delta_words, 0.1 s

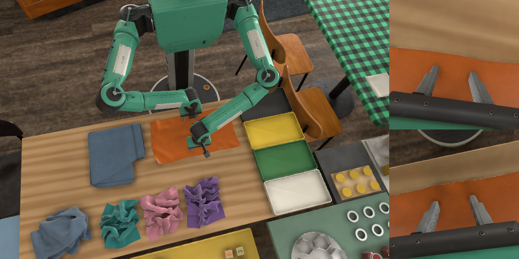R 18 1273 639, 0 100 0, 98 0 22, 56. L 58 1272 467, 0 100 0, -98 0 -22, 56. Base. Camera 1293, 3 91 41, 100 -3 0

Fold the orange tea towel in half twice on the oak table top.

R down 9 away 1 L down 9 away 1 B500500500
